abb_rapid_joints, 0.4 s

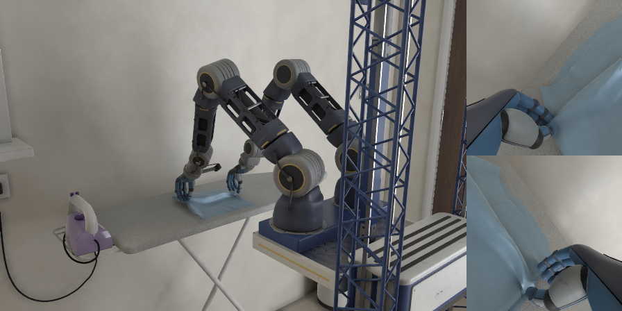R joints -8 42 2 116 17 -16 -12, 722 -52 910, 0 0 -100, 100 5 0, 25, tips 13 23 104, 17 64 105, 4 58 105, -10 58 102. L joints 22 42 20 117 33 -17 -42, 725 175 925, 0 0 -100, -100 -8 0, 0, tips 13 -36 102, 17 -48 104, 3 -46 105, -10 -44 102. Torso joints 600. Camera -619 1012 1498, 76 -60 -25, -62 -79 0
T_ROB_R: MoveAbsJ [-7.7,42.0,1.7,116.4,17.0,-16.1,-12.4], vmax, fine, tool0;
T_ROB_R: g_MoveTo 25.3;
T_ROB_R: Set_thumb [12.8,22.9,104.0];
T_ROB_R: Set_index [17.4,63.7,105.1];
T_ROB_R: Set_middle [3.5,57.9,104.9];
T_ROB_R: Set_ring [-10.3,57.7,102.1];
T_ROB_L: MoveAbsJ [22.1,41.6,20.1,117.0,33.1,-16.9,-41.6], vmax, fine, tool0;
T_ROB_L: g_MoveTo 0.0;
T_ROB_L: Set_thumb [12.5,-36.2,102.2];
T_ROB_L: Set_index [17.2,-47.9,104.5];
T_ROB_L: Set_middle [3.3,-46.2,104.6];
T_ROB_L: Set_ring [-10.3,-43.8,102.1];
Set_torso [599.5];

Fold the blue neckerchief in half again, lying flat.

T_ROB_R: MoveAbsJ [-8.7,39.0,0.3,116.7,17.8,-13.3,-12.8], vmax, fine, tool0;
T_ROB_R: g_MoveTo 26.1;
T_ROB_R: Set_thumb [12.8,19.9,104.0];
T_ROB_R: Set_index [17.4,58.7,105.1];
T_ROB_R: Set_middle [3.5,58.9,104.9];
T_ROB_R: Set_ring [-10.3,59.7,102.1];
T_ROB_L: Set_thumb [13.3,-41.0,100.4];
T_ROB_L: Set_index [17.4,-44.5,103.5];
T_ROB_L: Set_middle [3.4,-45.5,103.9];
T_ROB_L: Set_ring [-10.3,-43.7,102.1];
